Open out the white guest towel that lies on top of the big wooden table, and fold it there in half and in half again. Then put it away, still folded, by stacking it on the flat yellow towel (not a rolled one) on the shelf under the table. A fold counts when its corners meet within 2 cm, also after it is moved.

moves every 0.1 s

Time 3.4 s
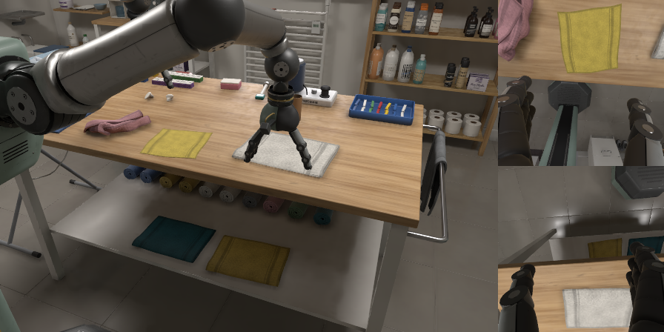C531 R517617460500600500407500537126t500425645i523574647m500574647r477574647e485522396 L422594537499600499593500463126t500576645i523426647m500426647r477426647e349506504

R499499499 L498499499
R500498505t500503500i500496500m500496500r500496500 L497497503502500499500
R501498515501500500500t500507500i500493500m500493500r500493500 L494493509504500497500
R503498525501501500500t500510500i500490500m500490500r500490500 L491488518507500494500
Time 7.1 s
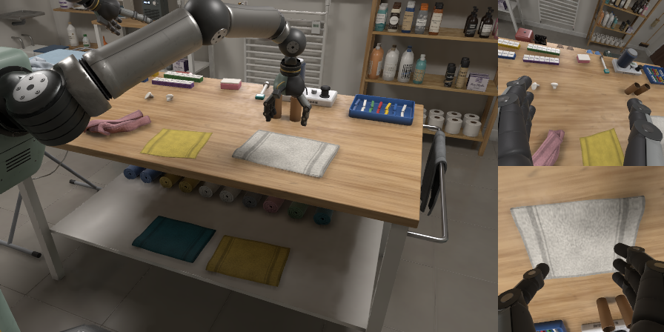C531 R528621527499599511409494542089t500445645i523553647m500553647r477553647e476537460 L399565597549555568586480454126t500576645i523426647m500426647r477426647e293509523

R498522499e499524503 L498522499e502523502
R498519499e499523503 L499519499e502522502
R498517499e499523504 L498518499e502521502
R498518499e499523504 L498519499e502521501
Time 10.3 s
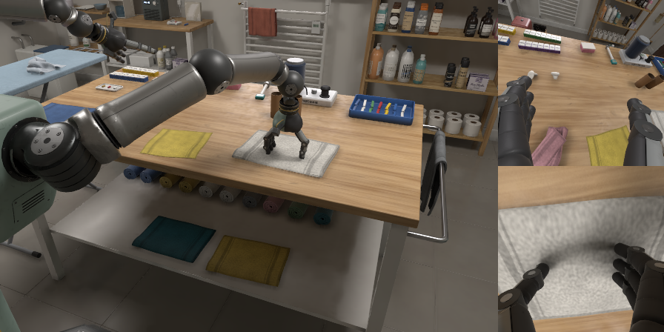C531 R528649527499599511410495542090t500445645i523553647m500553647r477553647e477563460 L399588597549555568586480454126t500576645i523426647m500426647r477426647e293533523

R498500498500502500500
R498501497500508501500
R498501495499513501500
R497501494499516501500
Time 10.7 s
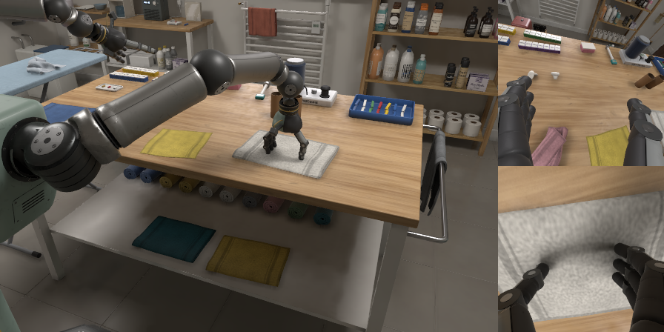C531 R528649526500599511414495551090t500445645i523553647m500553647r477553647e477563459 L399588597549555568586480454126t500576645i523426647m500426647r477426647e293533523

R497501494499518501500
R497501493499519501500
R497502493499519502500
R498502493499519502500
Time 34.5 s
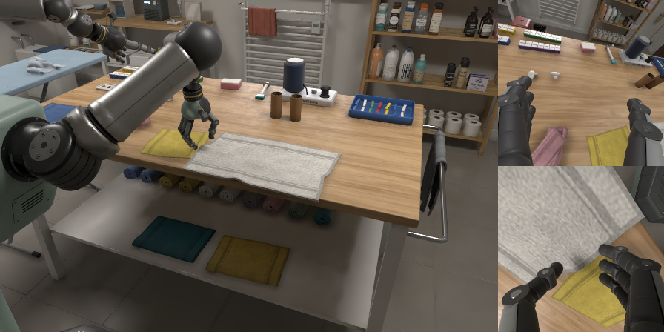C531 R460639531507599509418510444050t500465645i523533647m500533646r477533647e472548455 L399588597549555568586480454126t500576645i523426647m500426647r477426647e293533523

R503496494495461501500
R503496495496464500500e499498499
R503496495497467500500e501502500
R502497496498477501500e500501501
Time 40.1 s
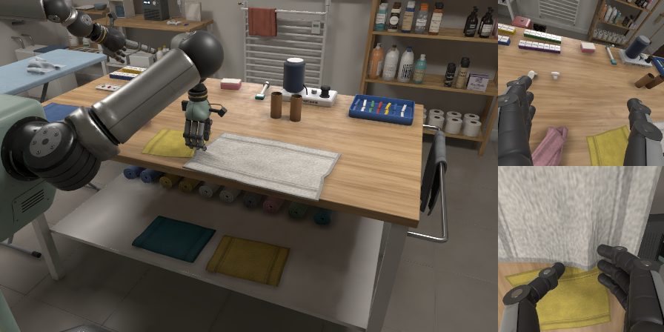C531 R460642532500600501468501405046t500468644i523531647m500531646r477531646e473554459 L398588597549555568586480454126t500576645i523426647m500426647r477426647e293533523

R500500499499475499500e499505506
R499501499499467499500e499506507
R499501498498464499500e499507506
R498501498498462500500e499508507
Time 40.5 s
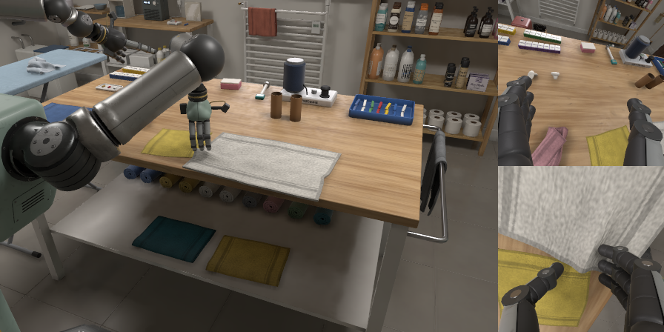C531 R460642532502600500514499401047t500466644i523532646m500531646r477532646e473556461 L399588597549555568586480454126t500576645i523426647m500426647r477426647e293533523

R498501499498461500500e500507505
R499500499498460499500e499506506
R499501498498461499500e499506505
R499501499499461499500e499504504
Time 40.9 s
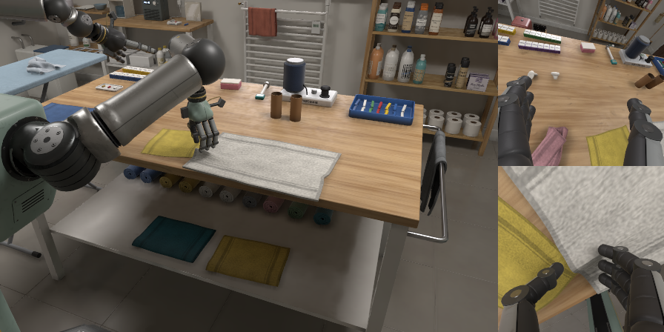C531 R459643531503600498567496426047t500466644i523532646m500531646r477532646e473558462 L399588597549555568586480454126t500576645i523426647m500426647r477426647e293533523

R499501499499464499500e499504504
R498501498498470500500
R499506498499481500500
R499509499500492500500
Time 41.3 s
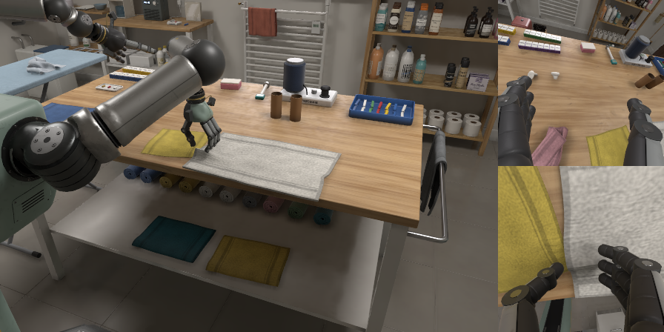C531 R459645531505600498592495462047t500466644i523532646m500531646r477532646e473559462 L399588597549555568586480454126t500576645i523426647m500426647r477426647e293533523

R499507499500498500500
hold
hold
hold
R500500499
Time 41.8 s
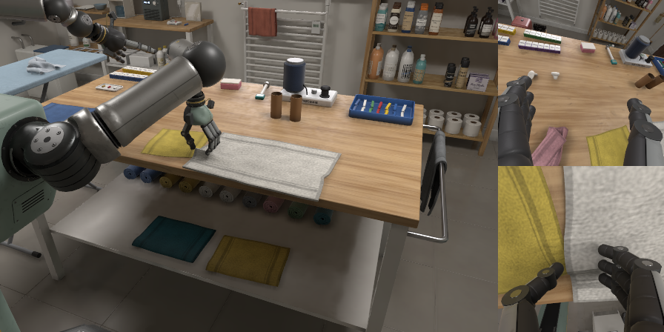C531 R459647531505600498593495464047t500466644i523532646m500531646r477532646e473559463 L399588597549555568586480454126t500576645i523426647m500426647r477426647e293533523

R500503498
R500505498500500499500
R499504498
R499503499
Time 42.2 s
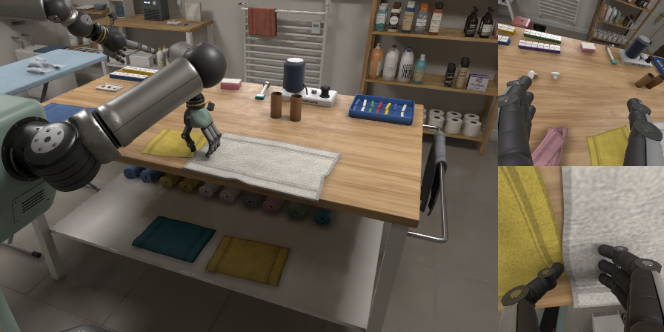C531 R459649531506600498593494464047t500466644i523532646m500531646r477532646e474560463 L399588597549555568586480454126t500576645i523426647m500426647r477426647e293533523

R499503499
R499504499
R500504499
R500504499
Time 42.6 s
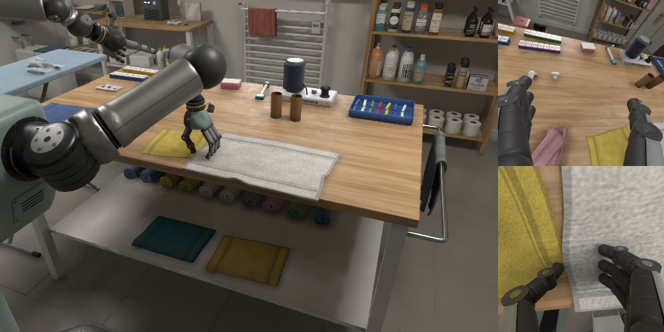C531 R459650531505600498593494464047t500467644i523532646m500532646r477532646e474561463 L398588597549555568586480454126t500576645i523426647m500426647r477426647e293533523

R499499499t500500501
R500499499
hold
hold
hold
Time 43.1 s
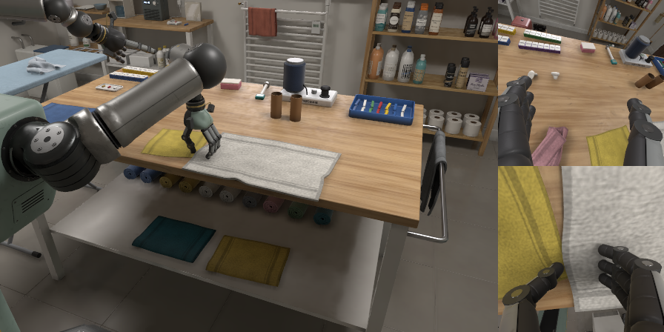C531 R459650531505600498593494464047t500466645i523532646m500532646r477532646e474561463 L399588597549555568586480454126t500576645i523426647m500426647r477426647e293533523

hold
R501501499t500503500i500497500m500497500r500498500
R502501498t500505500i500495500m500495500r500496500
R503501498
R503501498t500505500i500495500m500496500r500496500
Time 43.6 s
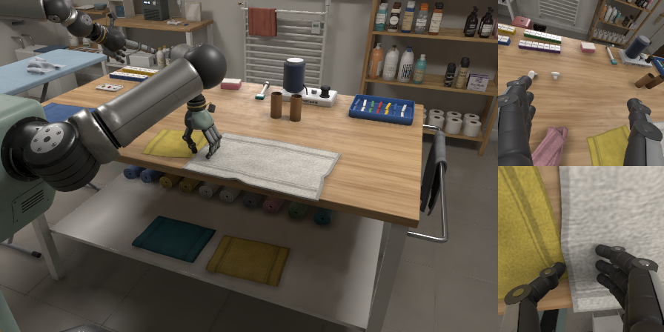C531 R460650531505600498593494464040t500469645i523528646m500527646r477529646e474561462 L398588597549555568586480454126t500576645i523426647m500426647r477426647e293533523

R503501497t500505500i500495500m500496500r500496500e497497502
R503501497t500505500i500495500m500496500r500496500e497496502
R503501497t500505500i500495500m500496500r500496500e497497502
R503501497500500501500t500505500i500495500m500496500r500496500e499498500
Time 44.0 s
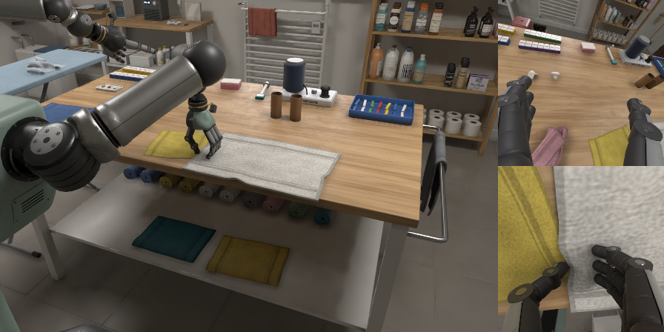C531 R461650530505600498593495464032t500473645i523523647m500523646r477525646e474559462 L398588597549555568586480454126t500576645i523426647m500426647r477426647e293533523

R504499497502500506500t500505500i500495500m500496500r500496500e506499491
R505498497505500512500t500505500i500495500m500496500r500496500e513500482
R505498497506500515500t500505500i500495500m500496500r500496501e515501477
R505498496506500516500t500505500i500495500m500496500e514504478
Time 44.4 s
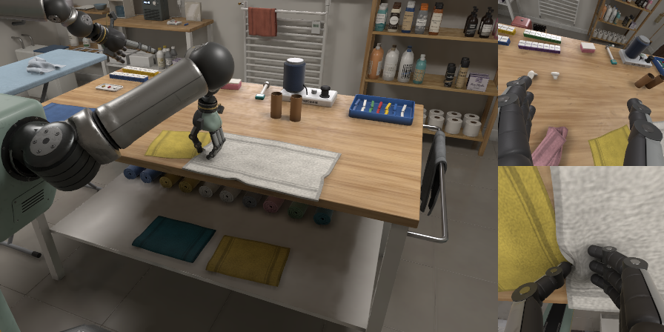C531 R463649529487599505592514464023t500478645i523518647m500519646r477520646e478558454 L399588597549555568586480454126t500576645i523426647m500426647r477426647e293533523

R504499497506500516500t500505500i500495500m500496501r500496501e515509478
R504500497506500516500t500505500i500495500m500496500r500495500e514510480
R504500497506500516500t500505500i500495500m500496500r500495500e512509482
R504500497506500515500t500505500i500495500m500495500r500495500e510508483
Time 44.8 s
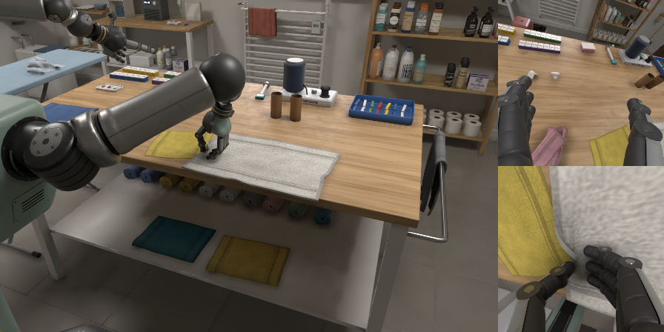C531 R465649528465593513586538466012t500483645i523512647m500513646r477514646e484561445 L399588597549555568586480454126t500576645i523426647m500426647r477426647e293533523

R503501498504500509500t500505500i500495500m500496500r500496500e505504491
R501501499502500503500t500506500i500495500m500496500r500496500
R500500499t500506500i500495500m500496501r500496501e498498502
Rt500506500i500495500m500496501r500496501e497496503
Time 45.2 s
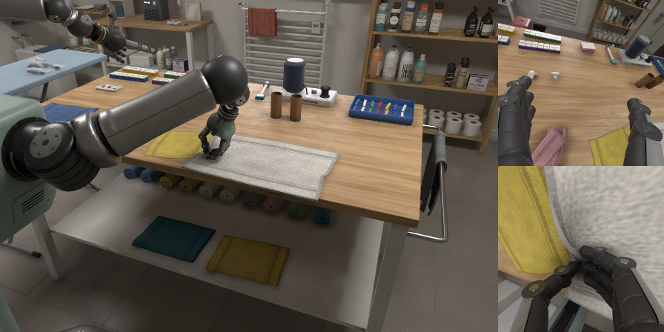C531 R466649528460590516584543467002t500488645i523507647m500508647r477509646e486562442 L399588597549555568586480454126t500576645i523426647m500426647r477426647e293533523

R499500499t500506499i500495500m500495500r500496500
Rt500506500i500495500m500494500r500495500
Rt500506500i500495500m500494500r500495500
Rt500506500r500495500
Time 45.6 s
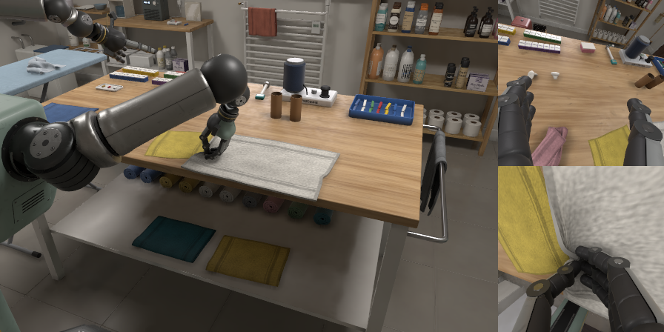C531 R466649528460590516584543468000t500492647i523501647m500506648r477504647e485561442 L399588597549555568586480454126t500576645i523426647m500426647r477426647e293533523

Rt500504498i500498499m500496498r500499499
Rt500509496i500497498m500493497r500497498
Rt500512494i500496498m500491496r500496498
Rt500513494i500496498m500490496
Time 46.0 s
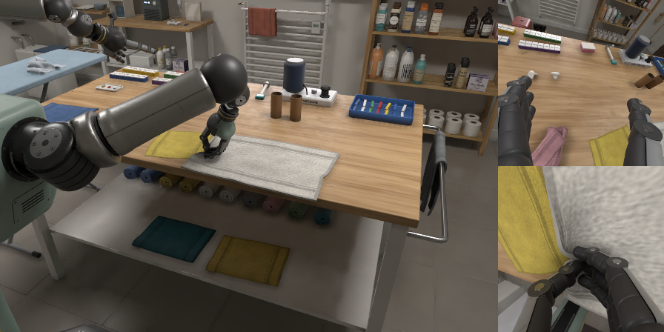C531 R466649528460590516584543468000t500494646i523498646m500506648r477500645e485561441 L399588597549555568586480454126t500576645i523426647m500426647r477426647e293533523

hold
Rt500511495
Rr500499500
R499496499t500507496i500502501m500493497r500502501
R499490499t500496498i500513502m500503498r500512502
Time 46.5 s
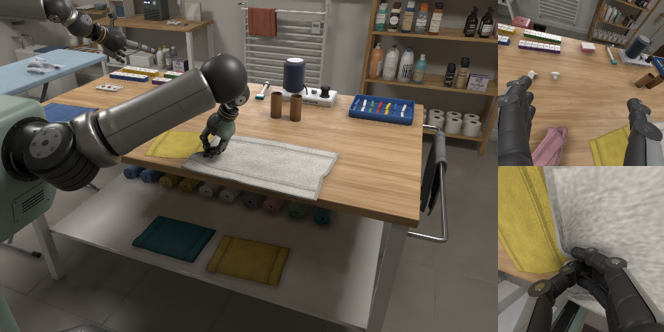C531 R466649528460590516584543468000t500494646i523497645m500507648r477499645e485561441 L399588597549555568586480454126t500576645i523426647m500426647r477426647e293533523

R499485500498500496500t500486499i500521502m500511499r500518501
R500482500496500489500t500483500i500523501m500517500r500522501
R500481500495500485500t500485501i500515501m500513500
R499483499494500485500t500490500i500509500
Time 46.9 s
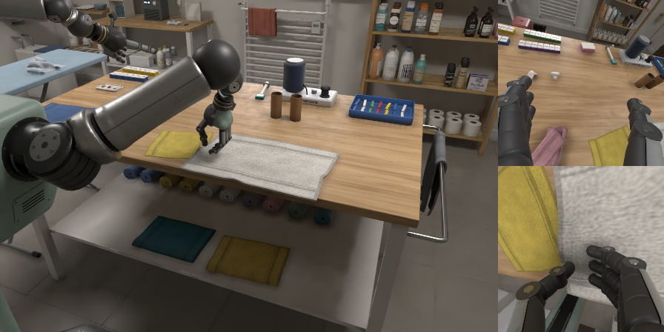C531 R467642528472595512589530466022t500480645i523519647m500520648r477519646e481553444 L399588597549555568586480454126t500576645i523426647m500426647r477426647e293533523

R499488498495500489500t500495500
R500495499498500495500
hold
R500500499i500501500
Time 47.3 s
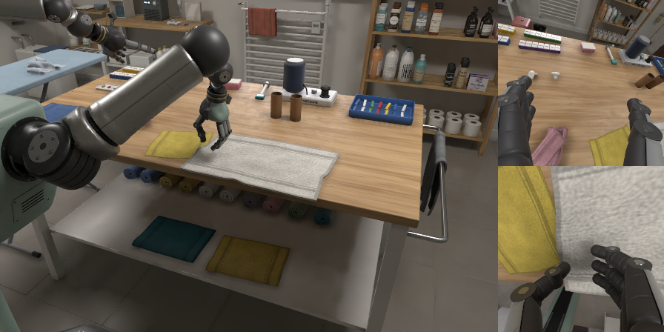C531 R467639528482598507591520464029t500476645i523522646m500522647r477523647e477548447 L399588597549555568586480454126t500576645i523426647m500426647r477426647e293533523

hold
R495500502499500495500
R489502506499501489500
R484504509498501484500e485498524
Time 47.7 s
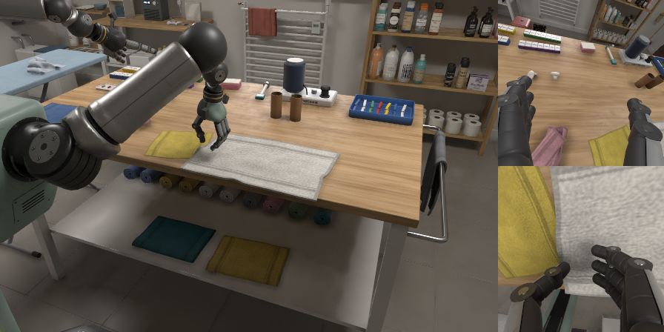C531 R465640529489599507592512464029t500476645i523523647m500523647r477523647e474547450 L399588597549555568586480454126t500576645i523426647m500426647r477426647e293533523

R482506510498501482500e492517531
R483507509498500484500e500533531
R489509505499500488500e503536525
R494510501500500492500e502528517
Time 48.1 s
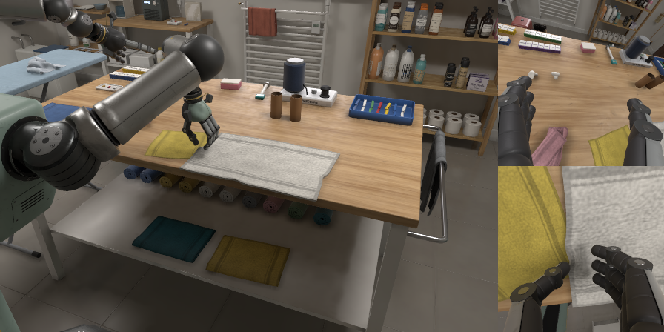C531 R459644533512599504592490463029t500476645i523523647m500523647r477523647e473557462 L398588597549555568586480454126t500576645i523426647m500426647r477426647e293533523

R497511500e501518510
R500510499
R502509498
R504505498499500500500
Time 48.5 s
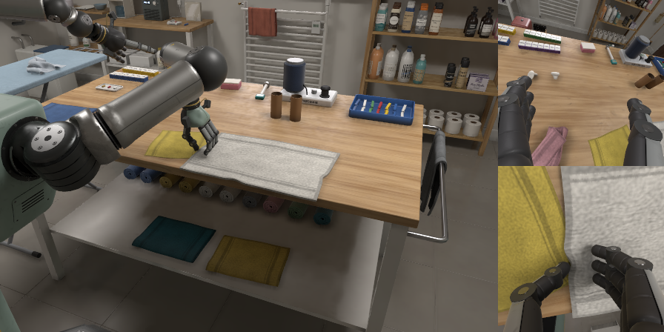C531 R460648533515599504592487463029t500476645i523523647m500523647r477523647e474562463 L399588597549555568586480454126t500576645i523426647m500426647r477426647e293533523

R507502497e498496500
R508500496e499493497
R508498495e500494496
R505499496e500497498
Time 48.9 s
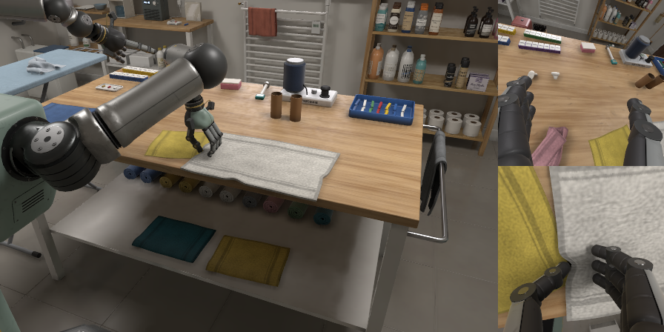C531 R463649532515599503592487463029t500475645i523523647m500523647r477523647e474560462 L399588597549555568586480454126t500576645i523426647m500426647r477426647e293533523

R502499498
hold
hold
R499498499 L500500498
R496495500t500496500i500503500m500504500r500503500 L502503495498496499500t500496500i500504500m500504500r500504500
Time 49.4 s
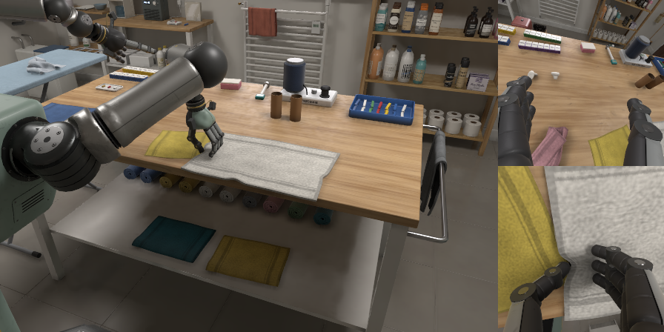C531 R464649531515599503592487463029t500475645i523523647m500523647r477523647e474560461 L399588597549555568586480454126t500576645i523426647m500426647r477426647e294533523

R494490501t500493500i500507500m500507500r500507500 L505508491495492497500t500493500i500508500m500508500r500508500
R497485501t500490500i500510500m500510500r500509500 L511514485491487495500t500490500i500510500m500510500r500510500
R501483499501501500500 L514520480488483494500t500489500i500510500m500510500r500510500
R503483497501502500500i500504500e497489496 L517522477486481494500t500491500i500510500m500510500r500510500
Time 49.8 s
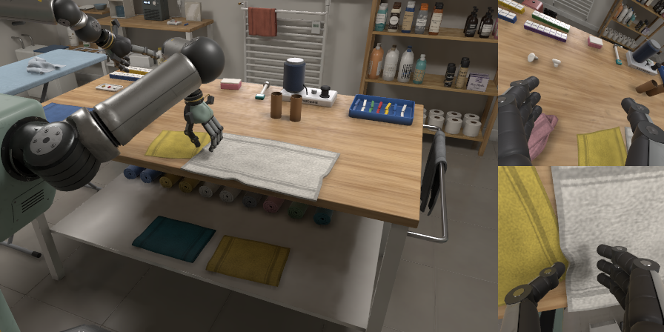C531 R463643532516599504592487463046t500467645i523532647m500531647r477531647e473557461 L403595591540561569592469474111t500566645i523437647m500437647r477437647e303533523

R505486496500505501500t500498500r500502500e496489497 L517523476485480493500t500492500i500510500m500510500r500510500
R503491497501514501500e497494500 L517523476486479493500t500494500i500511500m500511500r500511500
R501496497502522502500e498499502 L516524477486479493500t500494500i500511500m500511500r500511500
R501498497502526503500e499501502 L516524477485479493500t500493500i500504500m500504500r500504500
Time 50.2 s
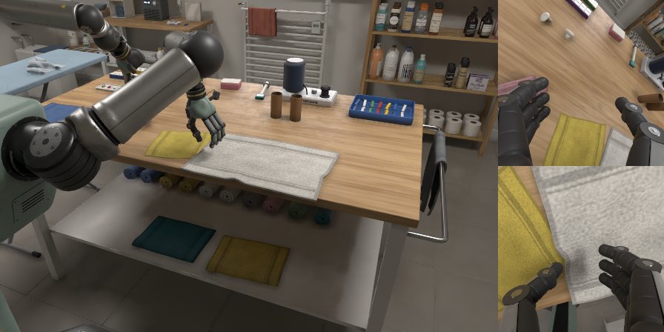C531 R464640531514599502583490445049t500466645i523533647m500533647r477533647e473553459 L410606581526572564590458511090t500558646i523450647m500450647r477450647e321537522

R502498498502528503500 L516524477485479493500t500492499i500504500m500504500r500504500
R502498498502529503500e498497501 L516523478486480493500t500491499i500503500m500503500r500503500
R501499497503530503500e497494499 L516524478486480492500t500500499e532514494
R501499496503529502500e497494498 L515524477485479492500t500492501i500508500m500508500r500508500e530512491
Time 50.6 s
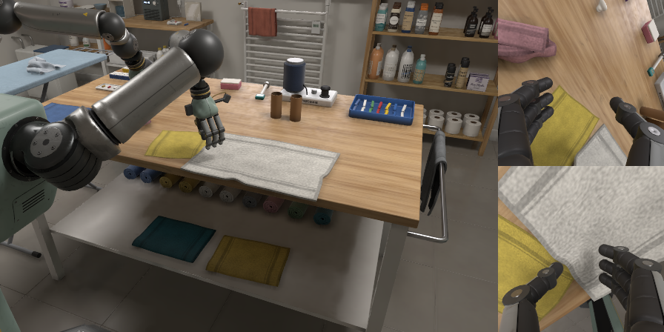C531 R466639530509600500551496414050t500466645i523533647m500533647r477533647e472552458 L418617571516583553576456548079t500550645i523454647m500454647r477454647e335543521

R501499496502529502500e498495498 L515523477485479493500t500501500i500501500m500501500r500501500
R501498497502529503500e498494498 L515523478486480493500t500497500
R502499498503529503500e498493496 L515525479486480493500e522517496
R502500497503529503500 L513524481486481493500e519516496
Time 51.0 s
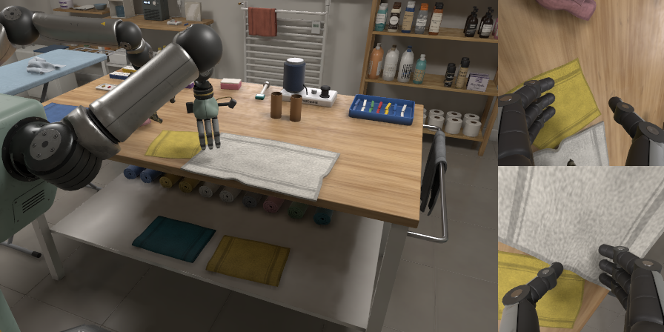C531 R467640529505600501510500400050t500466645i523533647m500533647r477533647e472549456 L425628561510592537551463578075t500548645i523455647m500455647r477455647e346550519

R502499496502529503500e503501495 L510522484488483494500
R501499496502526503500e501498496 L506522489493490496500
R500499497502521502500 L502522494497496498500
R500499498501514501500 L500520498
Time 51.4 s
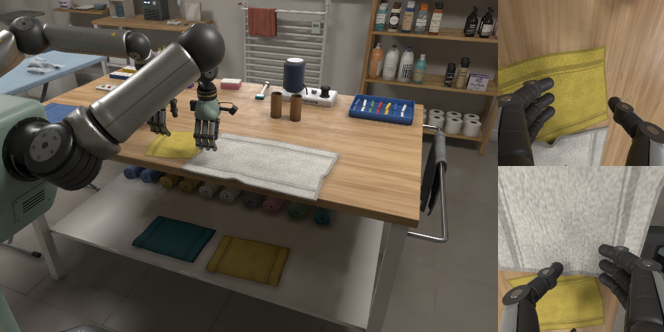C531 R468640527501600503471503404050t500466645i523533647m500533647r477533647e474548453 L429639556510596527534471589075t500548645i523455647m500455647r477455647e349557520

R500499499500508500500 L499517499
R499499499500504500500 L498510499
hold
hold
